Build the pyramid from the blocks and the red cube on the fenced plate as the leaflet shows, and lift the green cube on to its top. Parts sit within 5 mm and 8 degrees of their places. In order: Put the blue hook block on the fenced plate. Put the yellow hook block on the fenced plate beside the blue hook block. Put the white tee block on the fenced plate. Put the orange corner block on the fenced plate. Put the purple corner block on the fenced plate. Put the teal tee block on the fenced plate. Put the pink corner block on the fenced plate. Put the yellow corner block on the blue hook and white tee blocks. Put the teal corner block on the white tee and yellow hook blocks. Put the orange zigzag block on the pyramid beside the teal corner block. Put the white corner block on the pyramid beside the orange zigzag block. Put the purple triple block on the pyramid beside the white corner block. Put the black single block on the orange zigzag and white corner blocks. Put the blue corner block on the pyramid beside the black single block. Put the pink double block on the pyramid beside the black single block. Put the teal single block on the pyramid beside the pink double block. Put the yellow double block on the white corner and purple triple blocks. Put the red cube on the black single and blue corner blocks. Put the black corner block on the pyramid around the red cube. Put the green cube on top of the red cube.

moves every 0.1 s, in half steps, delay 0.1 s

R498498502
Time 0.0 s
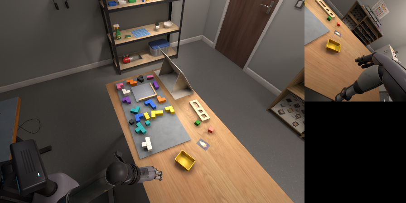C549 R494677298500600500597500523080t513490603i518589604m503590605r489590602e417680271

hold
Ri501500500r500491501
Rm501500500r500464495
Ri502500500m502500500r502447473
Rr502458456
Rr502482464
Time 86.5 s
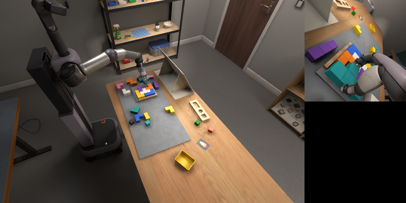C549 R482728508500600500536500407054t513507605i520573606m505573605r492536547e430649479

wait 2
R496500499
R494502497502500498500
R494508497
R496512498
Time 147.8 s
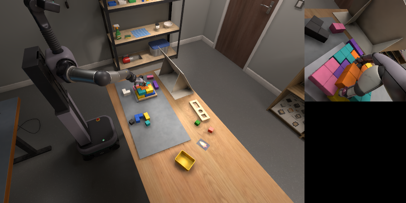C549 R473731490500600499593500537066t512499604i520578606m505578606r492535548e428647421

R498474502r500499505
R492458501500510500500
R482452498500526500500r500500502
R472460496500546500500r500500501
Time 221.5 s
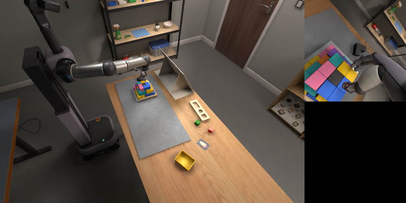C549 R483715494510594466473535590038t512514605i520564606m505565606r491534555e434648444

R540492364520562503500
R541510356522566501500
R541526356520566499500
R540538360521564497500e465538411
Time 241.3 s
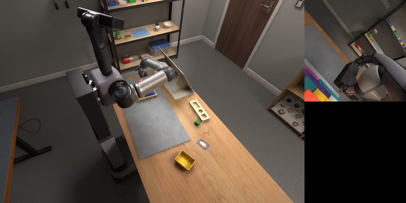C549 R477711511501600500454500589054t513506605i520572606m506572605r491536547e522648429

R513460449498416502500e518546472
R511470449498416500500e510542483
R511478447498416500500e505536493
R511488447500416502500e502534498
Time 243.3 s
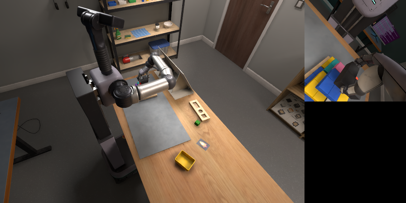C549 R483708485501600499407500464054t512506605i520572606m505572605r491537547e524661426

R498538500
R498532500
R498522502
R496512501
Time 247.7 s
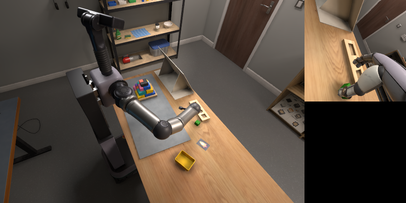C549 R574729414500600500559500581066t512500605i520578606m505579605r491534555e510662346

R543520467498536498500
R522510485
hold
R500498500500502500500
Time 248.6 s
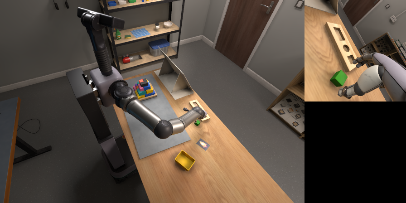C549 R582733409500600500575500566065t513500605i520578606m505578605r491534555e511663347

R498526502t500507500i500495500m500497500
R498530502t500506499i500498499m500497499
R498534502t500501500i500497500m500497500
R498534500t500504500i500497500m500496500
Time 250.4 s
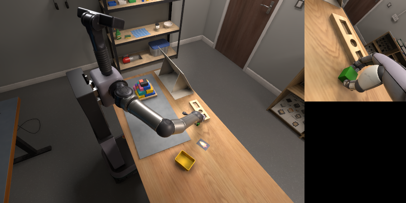C549 R582743409500600500575500567026t512518605i520557606m505557606r492534556e514665350

Rt502522493i498491496m500493496r500500497
Rt503527490i498487495m499489495
Rt503525491m499488495
R498488502t503526491i499485496m499486495r500500498
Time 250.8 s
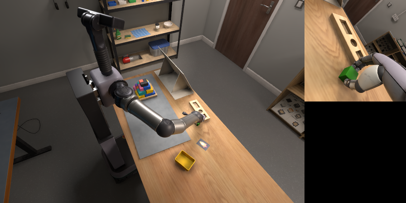C549 R582744409500600500575500567024t513521604i519558605m505558605r492534553e514665350

R498470502r500500498
R491444507500498500500r500500498
R478424517500494500500
R455416537500484500500m500487495r500500498
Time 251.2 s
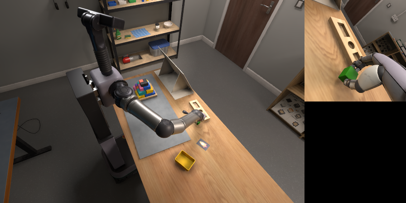C549 R581738409500600500574500567024t513521604i520557605m505557605r492534551e513664349

R426424561500474500500
R405436578500468500500
R394446587500464500500r500501498
R392450589500462500500
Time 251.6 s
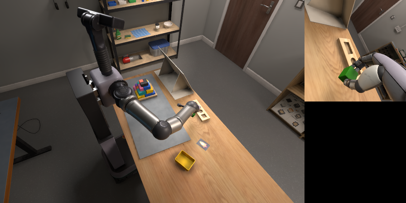C549 R569726419500600500564499577024t513521604i520557605m506557605r492534549e510662345

R390452589500462502500
R389454591500462502500e510500513
R389456593500462502500t503527490r500501499e520502521
R389458593500460500500e526500530
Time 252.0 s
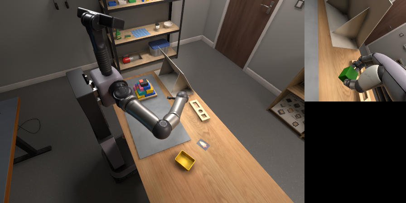C549 R551718433500600500546500589024t513521604i520557605m506557605r492535547e510661346

R387460592500460500500e533496539
R387462592500460500500e540496548
R385466592500462500500e547496560
R387468592500462502500e549496571
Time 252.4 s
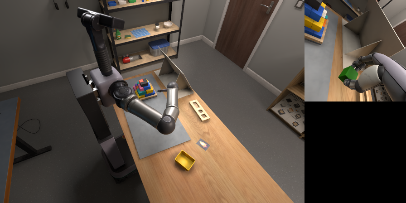C549 R534712447501600500527500596024t513521604i520557605m506557605r492536547e515660352

R387468592500462502500e554492584
R387470592500460500500e552492597
R385474594500460500500
R385476594500460500500
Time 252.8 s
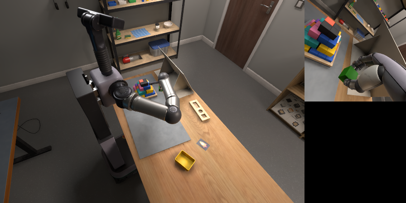C549 R513706464501600500501500600024t513521604i520557605m506557605r492536547e524659365

R385478594500460500500
R387480590500462500500e526492628
R394484585502464500500e514498625
R408488573502470500500
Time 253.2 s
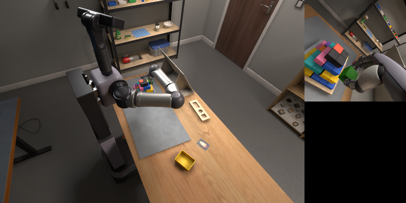C549 R496703477501600499481501598024t513521604i520557605m506557605r492536547e530657387

R426490559502476500500
R451494538500482500500
R473496521
hold
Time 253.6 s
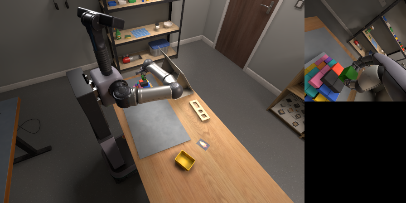C549 R482702489501600500465501594024t513521604i520557605m506557605r492536547e530656403

hold
hold
R498508500502502502500
R498516500
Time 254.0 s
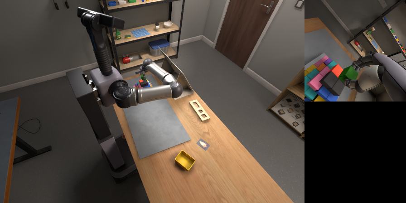C549 R482701489501600500464500593024t513521604i520557605m506557605r492536547e530656405

R500526500
R500532500
R498530500
R498522502e502516500
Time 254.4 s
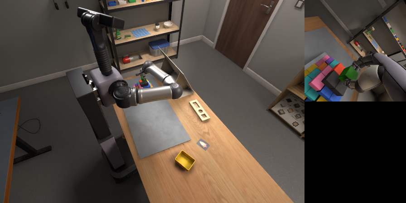C549 R482705489500600500465499594024t513521604i520557605m506557605r492536547e530658404

R498514502e498514502
R498508502
R498504500
hold
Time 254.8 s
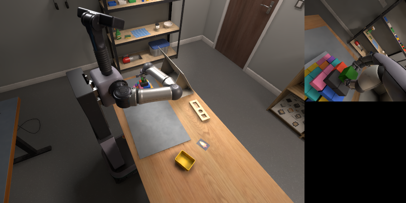C549 R482708489500600500465499594024t513521604i520557605m506557605r492536547e530660404

hold
Rt502514496i499492498m500493498
Rt500499500i500499500m500499500
Rt500499500i500502500m500501500
Rt500498500i500503500m500503500
Rt500498500i500504500m500504500
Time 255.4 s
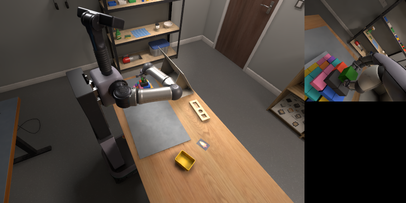C549 R481708489500600500465499594027t513518605i521558606m506558605r492536547e530660404

Rt500495500i500505500m500506500r500499502
Rt500496500m500503500r500499504
Rt500498500r500499506
Ri499500500
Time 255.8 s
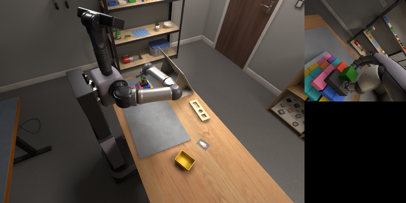C549 R482709489500600500465500594035t513515605i521563606m506563605r492535548e530660404

Rt500501500r500499504
R498490502r500500503
R500476502r500500502
R508458497
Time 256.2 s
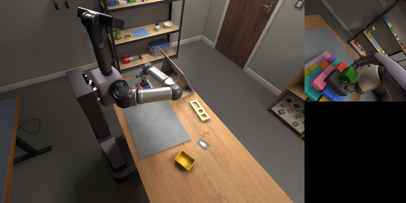C549 R482708489500600500465500594036t513515605i520564606m506564605r492534554e530660404

R525444491
R553438483e501480458
R582444474
R599456470
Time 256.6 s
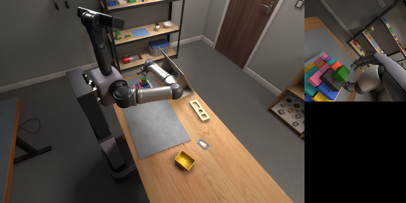C549 R485700488500600500465500594036t513515605i520564606m506564605r492534555e531656401

R601468469
R586480473
R567488478
R544494488
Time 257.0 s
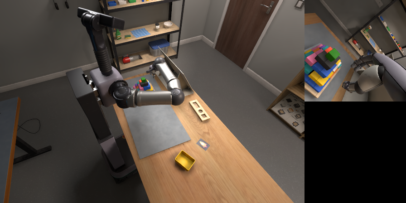C549 R500695483499600501465499594036t513515605i520564606m506564605r492534555e531655390

R523498493
hold
hold
R498500502
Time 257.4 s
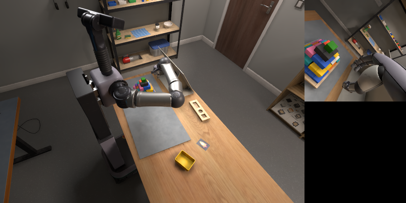C549 R508693481499600501465499594036t513515605i520564606m506564605r492534555e530655387

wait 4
R496498503
hold
hold
hold
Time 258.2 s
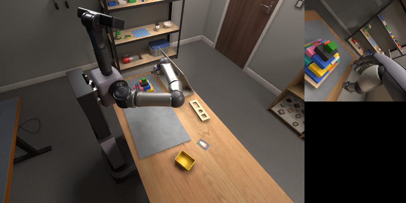C549 R508693481500600500465499594036t513515605i520564606m506564605r492534555e530655387

hold
hold
hold
hold
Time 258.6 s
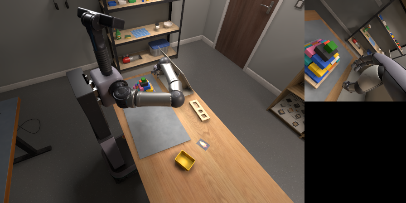C549 R508693481500600500465499594036t513515605i520564606m506564605r492534555e530655387

hold
hold
hold
hold
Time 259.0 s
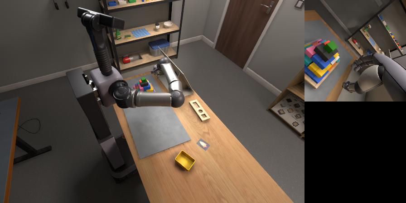C549 R508693481500600500465499594036t513515605i520564606m506564605r492534555e530655387

done
